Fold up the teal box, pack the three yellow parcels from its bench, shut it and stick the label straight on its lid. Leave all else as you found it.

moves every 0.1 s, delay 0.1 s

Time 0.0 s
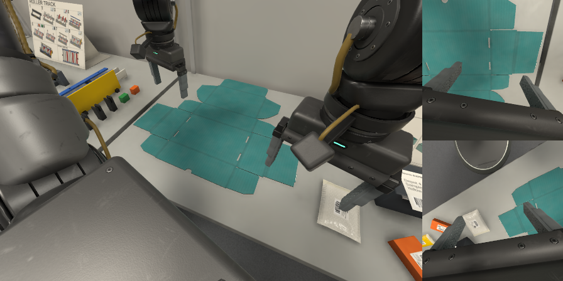C548 R540564288500600500423500564110e594490258 L471575374500600500423500564110e421486339 E540548

hold
R500498500 L500498500
R500494500e500494500 L500494500e500494500
R500488500e500488500 L500488500e500488500
R500482499e500482500 L500482499e500482500
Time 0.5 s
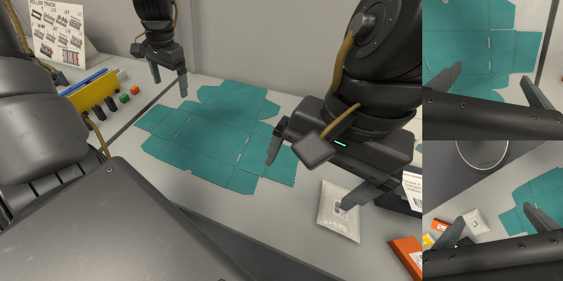C548 R540564288500600500423500564110e594491258 L471575374500600500423500564110e421487339 E540548

R500478499e500479499 L500477499e500479499
R500474500e499476498 L500474500e500477498
R500475500e499476498 L500475500e500477498
R500477500e500478499 L500478500e500478500
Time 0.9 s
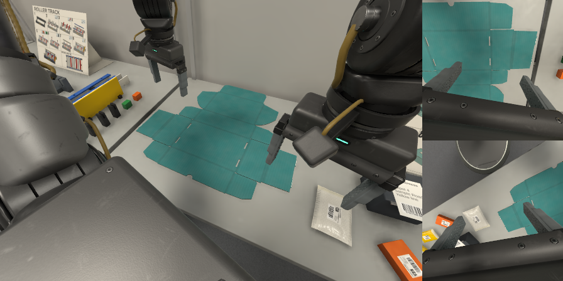C548 R540562288500600500423500564110e594491257 L471574374500600500423500564110e421487338 E540548

R500479499e500479500 L500479500e500479500
R500481500e501481501 L500480500e500480501
R500480500e500480501 L500479499e500479500
R500479500e500479500 L500479499e500478500
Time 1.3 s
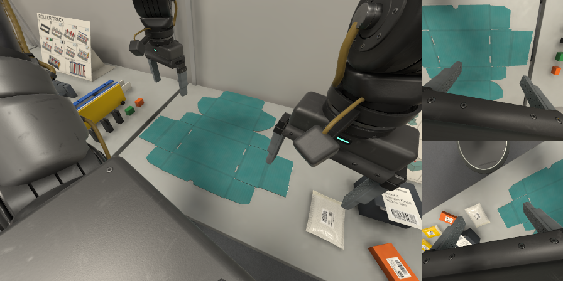C548 R540562288500600500423500564110e594490257 L471574374500600500423500564110e421486338 E540548

R500478499e500478499 L500478500e500478500
R500478499e500478500 L500478500e500479500
R500478500e500479500 L500479500e500479500
R501479500e500479500 L500480500e500479500
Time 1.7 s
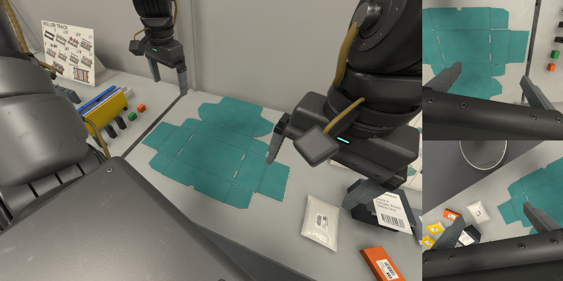C548 R540562288500600500423500564110e594490257 L471573374500600500423500564110e421486338 E540548

R500481500e501480501 L500480500e500479501
R500480500e500479501 L501479499e500479501
R500478500e500478500 L501478499e500478500
R500478499e500478500 L500478500e500478500
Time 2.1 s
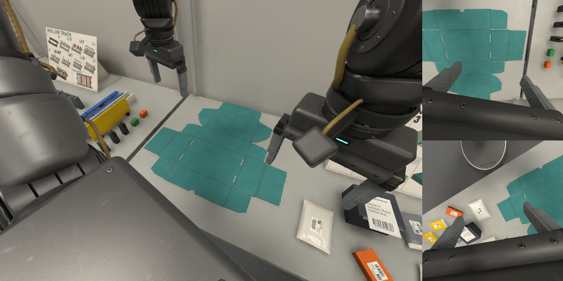C548 R540563288500600500423500564110e594491257 L471574374500600500423500564110e421486338 E540548

R500481499e501480501 L500481500e500480501
R500487500e502485503 L500487500e499484503
R500493500e501491502 L500493500e499491502
hold
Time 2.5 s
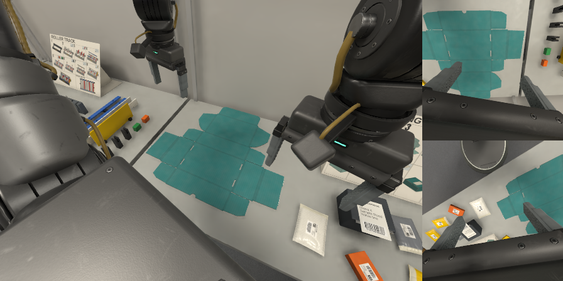C548 R540564288500600500423500564110e594491258 L471575374500600500423500564110e421487339 E540548

hold
hold
hold
hold
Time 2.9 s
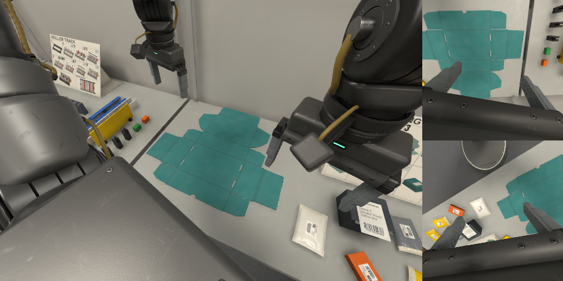C548 R540564288500600500423500564110e594490258 L471575374500600500423500564110e421486339 E540548

E497500
E482500
E455501
E422502
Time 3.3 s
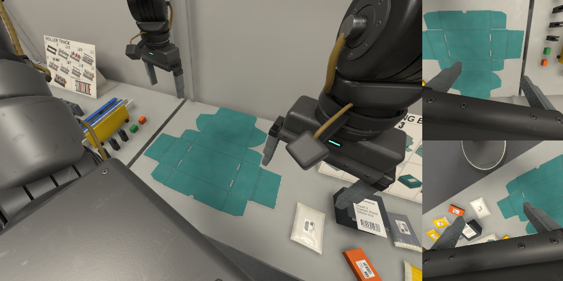C548 R538564290500600500420500561110e593490262 L465575373500600500420500560110e417486335 E537548

E392503
E369503
E357503
E355503
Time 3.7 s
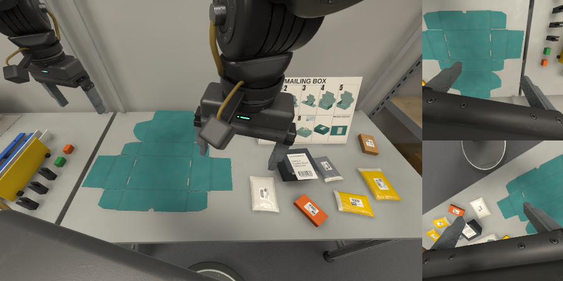C549 R508564300500600500402500518110e570490300 L406575341500600500402500518110e380486286 E511549

E367503
E388503
E420502
hold
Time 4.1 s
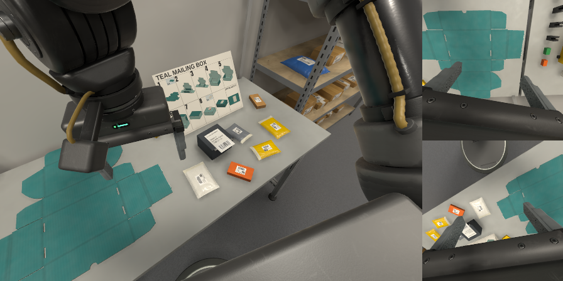C549 R472564293500600500407500463110e525490326 L364575273500600500407500463110e371486213 E478550

hold
hold
hold
hold
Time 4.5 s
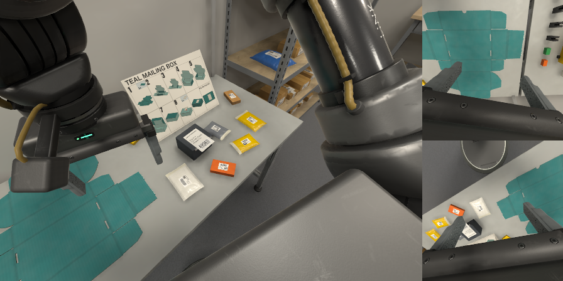C549 R466564289500600500412500453110e515490328 L360575258500600500412500453110e374486199 E472550

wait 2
B500500501
B500500509
B499500521
L500500498 B498500534
B498500546
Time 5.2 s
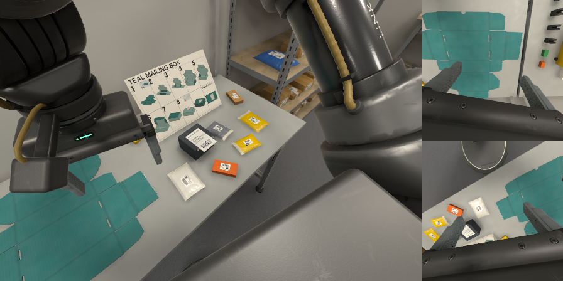C550 R466564289500600500412500453110e514490327 L360575258500600500412500453110e373486198 E472550

L499500497 B497500556
R499500499 L499500498 B497500564
B497500569
B496500573
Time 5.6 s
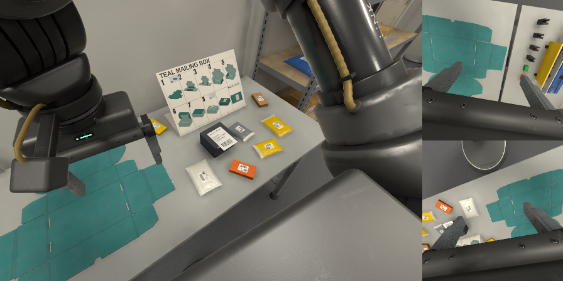C550 R466564289500600500412500453110e515490328 L360575258500600500412500453110e374486198 E472550

B496500575
R500499499 B496500574
B497500570
B497500565
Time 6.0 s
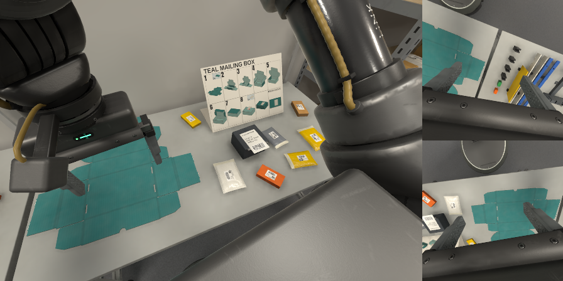C549 R466564289500600500412500453110e514490328 L360575258500600500412500453110e374486198 E472550

B497500557
R502500501 B497500548
B498500536
B499500524
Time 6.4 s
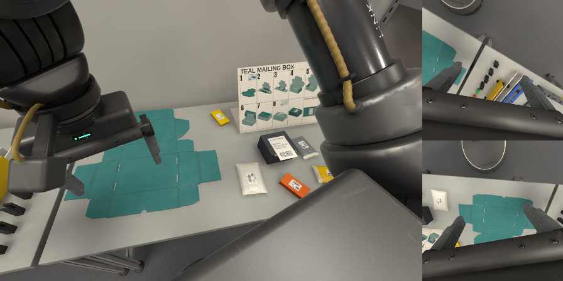C549 R466563289500600500412500453110e515490328 L360575258500600500412500453110e374486198 E472550

L501500502 B500500511
R501500502 L501500503
hold
hold
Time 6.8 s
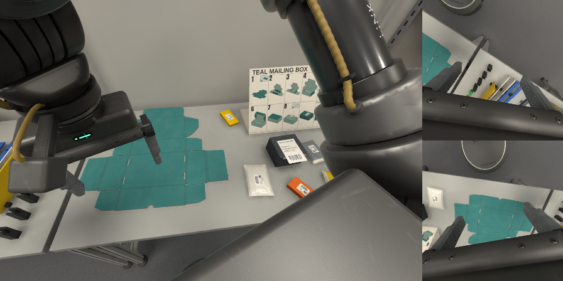C549 R466563289500600500412500453110e515490328 L360575258500600500412500453110e374486199 E472550

hold
R500500499
L500500500
hold
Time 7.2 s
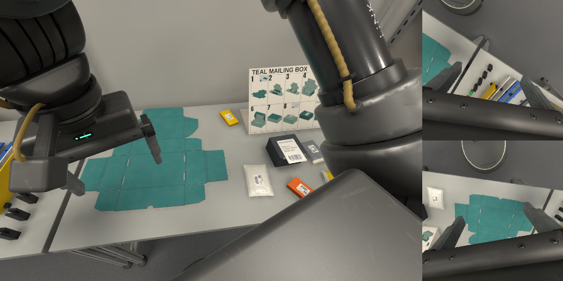C549 R466563289500600500412500453110e514490328 L360575258500600500412500453110e373486199 E472550

hold
hold
hold
E504501
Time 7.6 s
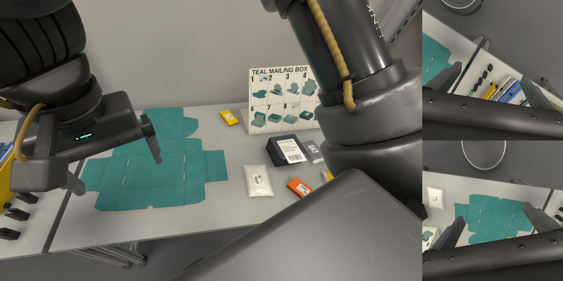C550 R466564289500600500412500453110e514490328 L360575258500600500412500453110e374486199 E472550

E523504
E545507
E557508
E546507
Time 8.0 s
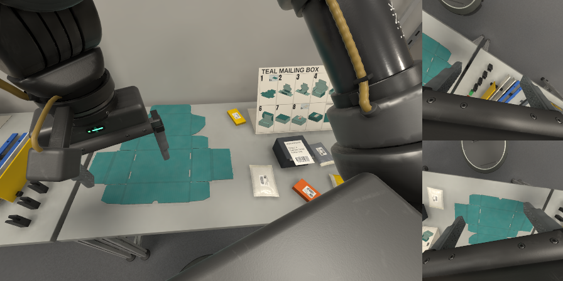C550 R470563292500600500408500460110e522490327 L363575270500600500408500460110e371485209 E477551

hold
hold
hold
hold
